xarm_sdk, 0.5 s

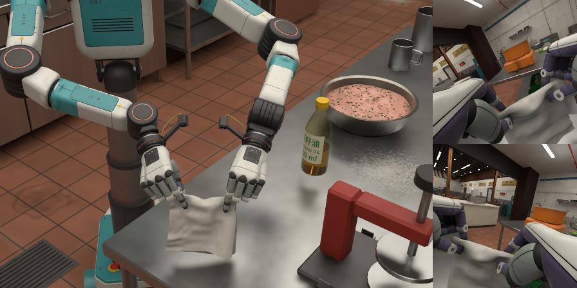R 659 160 153, 43 46 -78, 90 -20 38, 0, tips 16 43 121, 17 58 121, 7 33 72, -8 29 65, -17 31 57. L 679 252 153, 29 -35 -89, -90 21 -37, 0, tips 16 -44 120, 16 -59 122, 7 -33 70, -8 -29 64, -18 -31 57. Camera 1591 122 914, -83 10 -55, 11 99 1
right.set_servo_cartesian([659.5, 159.6, 152.5, 154.1, -30.3, 91.4])
right.set_gripper_position(0)
right.move_thumb(16.1, 42.6, 120.9)
right.move_index(17.1, 58.5, 121.4)
right.move_middle(6.7, 32.7, 71.5)
right.move_ring(-7.9, 29.1, 64.5)
right.move_little(-17.0, 30.8, 56.6)
left.set_servo_cartesian([679.1, 251.6, 152.8, -157.4, -14.9, -109.0])
left.set_gripper_position(0)
left.move_thumb(16.4, -43.5, 120.0)
left.move_index(16.2, -58.6, 121.6)
left.move_middle(6.7, -32.7, 70.0)
left.move_ring(-8.1, -28.6, 63.8)
left.move_little(-17.6, -30.8, 56.6)

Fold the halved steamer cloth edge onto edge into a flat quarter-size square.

right.set_servo_cartesian([673.7, 150.6, 162.0, 151.7, -29.5, 94.9])
right.move_thumb(16.2, 47.5, 118.5)
right.move_index(17.9, 51.6, 119.4)
right.move_middle(6.7, 32.7, 70.8)
right.move_ring(-8.1, 29.3, 63.0)
right.move_little(-16.4, 30.8, 57.8)
left.set_servo_cartesian([688.6, 243.8, 163.0, -154.5, -15.1, -107.4])
left.move_thumb(17.2, -56.2, 114.0)
left.move_index(19.0, -40.8, 115.5)
left.move_middle(6.7, -32.8, 70.5)
left.move_ring(-8.6, -28.9, 62.6)
left.move_little(-16.9, -30.8, 57.0)
